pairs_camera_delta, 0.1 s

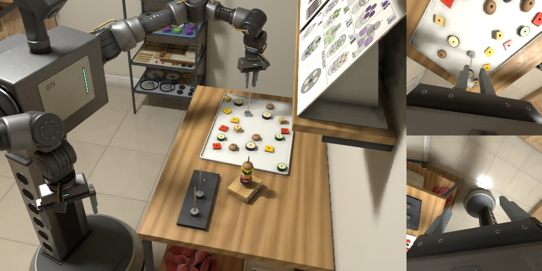R -346 212 1036, -3 77 63, -89 27 -36, 110. L 198 -216 1665, -2 78 62, -96 16 -24, 24. Base. Camera 1053, 3 -77 -63

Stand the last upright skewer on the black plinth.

R: position x=+0 y=+0 z=+0 | L: position x=+4 y=-2 z=+7 rotation rx=+1.0 ry=-0.7 rz=-0.1 | base forward=+0 left=+0 turn_left=+0.0
